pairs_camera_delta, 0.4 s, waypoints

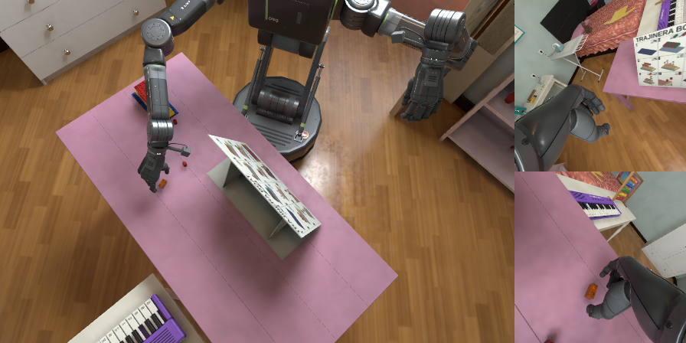R -347 34 1246, -3 36 93, -44 83 -34, 42, tips 15 7 124, 15 85 125, 6 44 74, -10 40 66, -21 39 60. L 409 -174 956, -3 36 93, 8 -93 36, 26, tips 15 -26 124, 21 -67 126, 4 -67 125, -12 -68 122, -28 -70 109. Base. Camera 1223, 3 -37 -93

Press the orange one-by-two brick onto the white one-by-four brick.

R: position x=+0 y=+6 z=+18 grip=-13 thumb thumb_x=+0 thumb_y=+9 thumb_z=-1 index index_x=+1 index_y=-10 index_z=+0 middle middle_x=+0 middle_y=+0 middle_z=-1 ring ring_x=-1 ring_y=+0 ring_z=+0 little little_x=+0 little_y=+0 little_z=-1 | L: position x=+0 y=+0 z=+0 thumb thumb_x=+0 thumb_y=+0 thumb_z=+0 index index_x=+0 index_y=+0 index_z=+0 middle middle_x=+0 middle_y=+0 middle_z=+0 ring ring_x=+0 ring_y=-1 ring_z=+0 little little_x=+0 little_y=+0 little_z=+0 | base forward=+0 left=+0 turn_left=+0.0
